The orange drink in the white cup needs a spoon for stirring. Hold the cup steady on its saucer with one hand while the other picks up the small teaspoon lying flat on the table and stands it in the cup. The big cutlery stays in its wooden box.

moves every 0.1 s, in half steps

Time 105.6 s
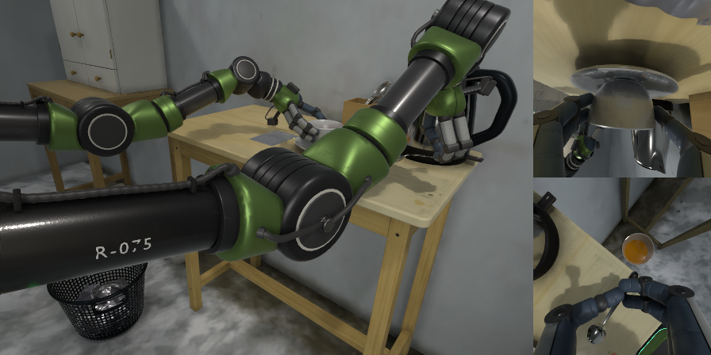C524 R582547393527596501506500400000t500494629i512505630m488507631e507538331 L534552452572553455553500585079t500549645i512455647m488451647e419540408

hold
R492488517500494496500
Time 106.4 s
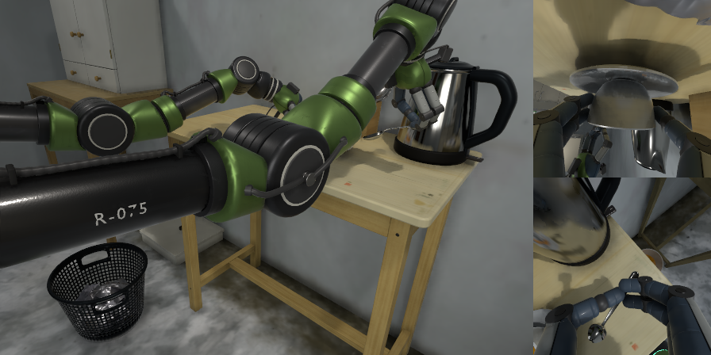C524 R575536413542590510526498404000t500494629i512505630m488507631e502530340 L535552452572553455553500585079t500549645i512455647m488451647e419540408

R450438612504468469500
R447442611504468469500
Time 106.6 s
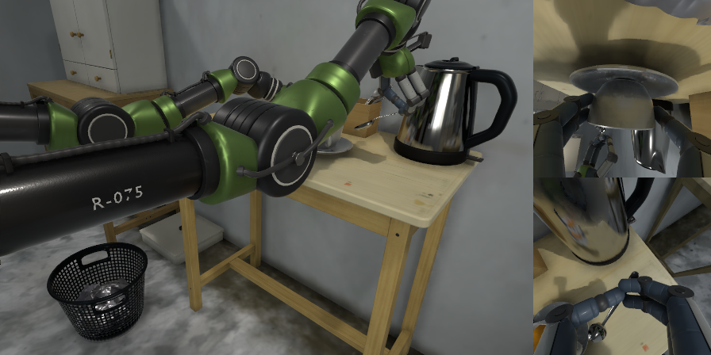C524 R572531423548586514535496406000t500494629i512504630m488507631e499526344 L535552452572553455553500585079t500549645i512455647m488451647e419540408

R443446612504468469500t500502499i500499500m500497499
R442454610504468469500
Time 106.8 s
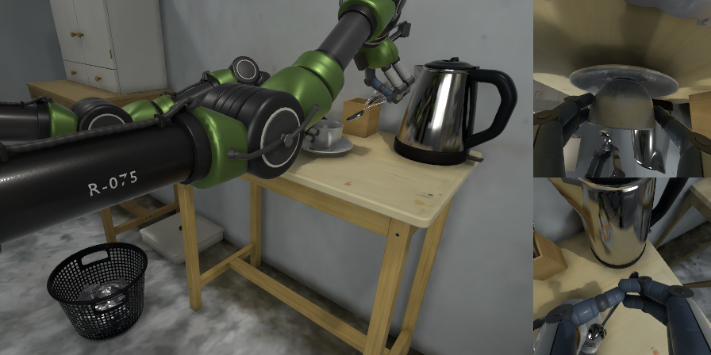C524 R567527432554582520543494410000t500494629i512504630m488507631e495522347 L534552452572553455553500585079t500549645i512455647m488451647e419540408

R442464606504468469500
R446488591501470471500
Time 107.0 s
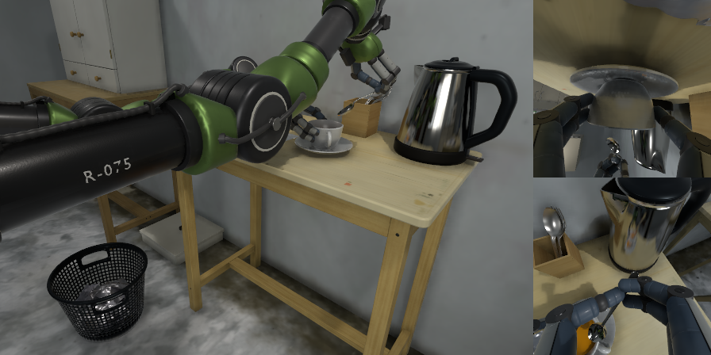C524 R564525439558578524548491413000t500494630i512504630m488507631e491519351 L534552452572553455553500585079t500549645i512455647m488451647e419540408

R452512573500474474500
R462540548
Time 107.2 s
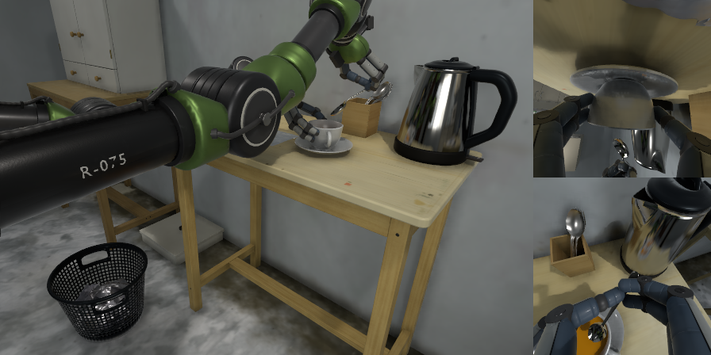C524 R559525448562573529555486418000t500494630i512504630m488507631e488518353 L534552452572553455553500585079t500549645i512455647m488451647e419540408

R468558525501490490500
R477562508
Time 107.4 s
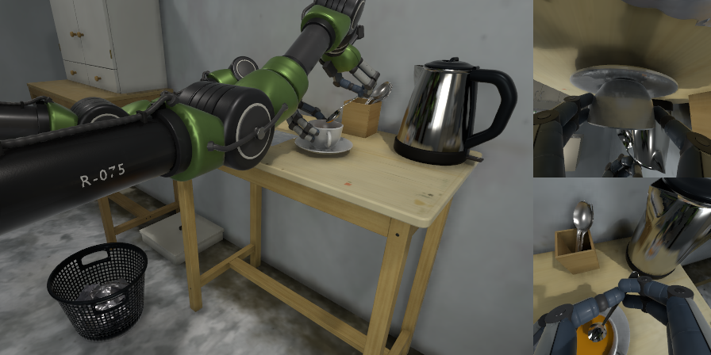C524 R557530450563571531557485419000t500494630i512504630m488507631e487523354 L534552452572553455553500585079t500549645i512455647m488451647e419540408

R479562501
R483556499
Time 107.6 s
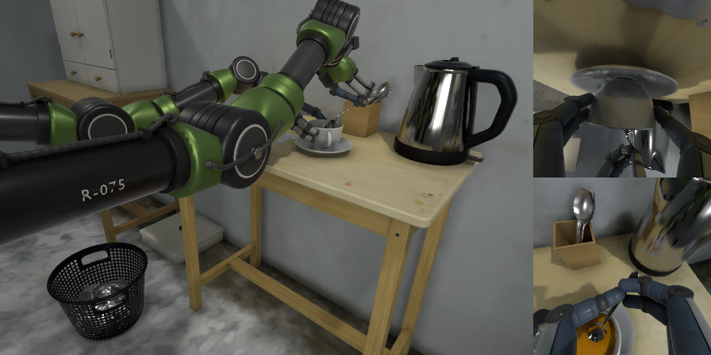C524 R556536450563571531557485419000t500494630i512504630m488507631e486530354 L534552452572553455553500585079t500549645i512455647m488451647e419540408

R485550498
R487538499
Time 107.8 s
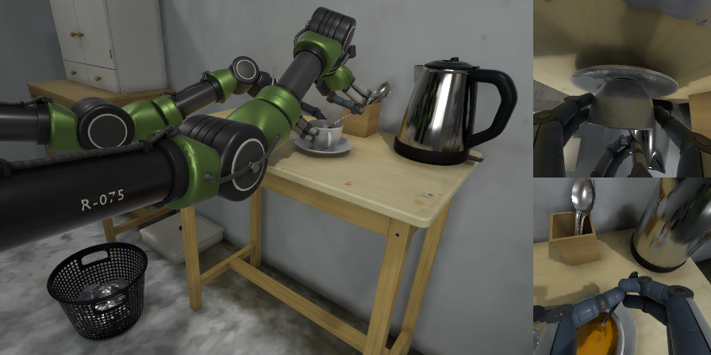C524 R555540450563571531557485419000t500494630i512504630m488507631e485534354 L534552452572553455553500585079t500549645i512455647m488451647e419540408

R490528499
R492516498
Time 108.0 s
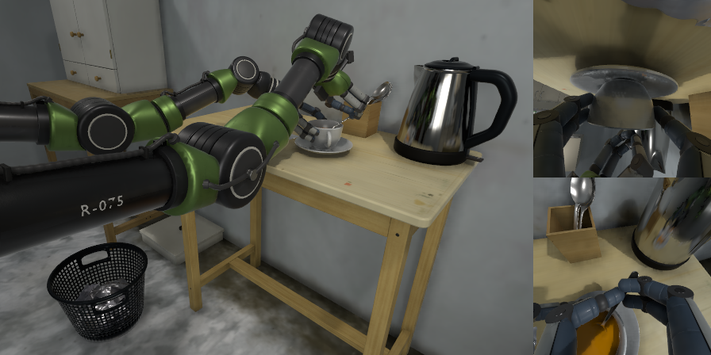C524 R554542450563571531557485419000t500494630i512504630m488507631e484537354 L534552452572553455553500585079t500549645i512455647m488451647e419540408

hold
hold
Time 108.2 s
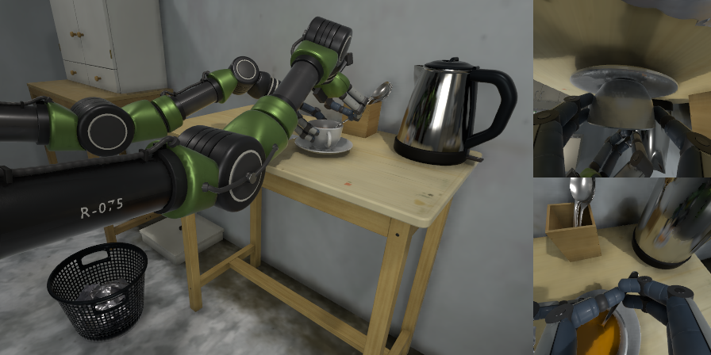C524 R554543450563571531557485419000t500494630i512504630m488507631e484538354 L534552452572553455553500585079t500549645i512455647m488451647e419540408

hold
R499498498
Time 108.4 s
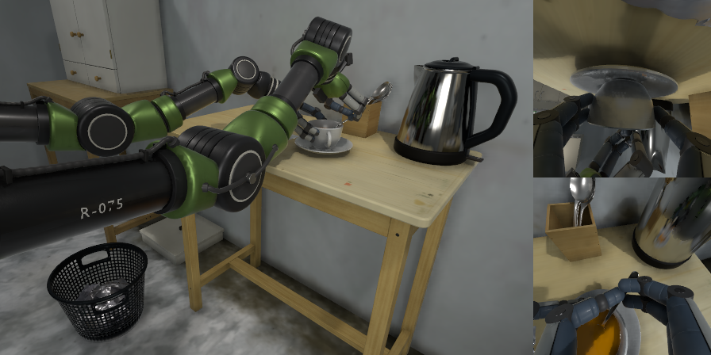C524 R554543450563571531557485419000t500494630i512504630m488507631e484538354 L534552452572553455553500585079t500549645i512455647m488451647e419540408

hold
hold
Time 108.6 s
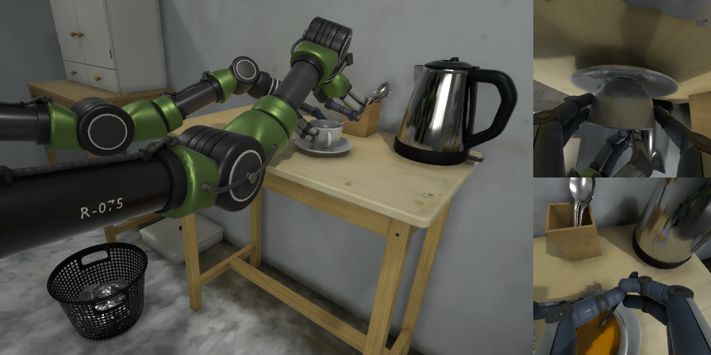C524 R554543450563571531557485419000t500494630i512504630m488507631e484538354 L534552452572553455553500585079t500549645i512455647m488451647e419540408

Rt500501499i500501500m500498499
Rt500495499i500506500m500503499
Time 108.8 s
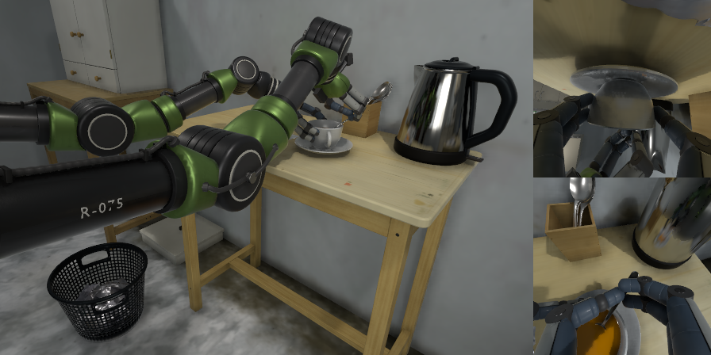C524 R554543450563571531557485419000t500494630i512505630m488507631e484538354 L534552452572553455553500585079t500549645i512455647m488451647e419540408

Rt500489500i500511500m500509499
Rt500488500i500511500m500511499
